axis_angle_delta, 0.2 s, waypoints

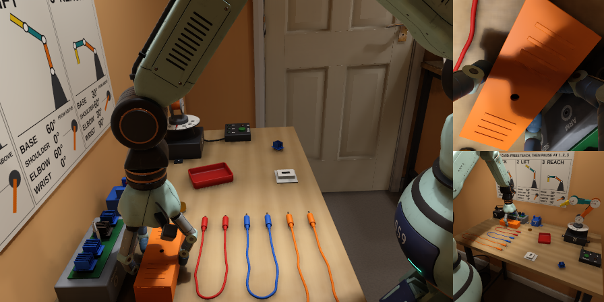R 518 60 27, 8 0 -100, 100 -2 8, 55, tips 0 -46 147, 23 20 144, -23 20 144. Base. Camera 371 509 433, 3 -90 -43, -100 0 -6

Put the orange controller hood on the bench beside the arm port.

rotation: -0.01 -0.96 0.27 0.2; gripper: 4.1; thumb: 0.0 1.1 -0.2; index: 0.2 -0.2 -0.1; middle: -0.2 -0.2 0.0
base: 0.0 0.0 0.0
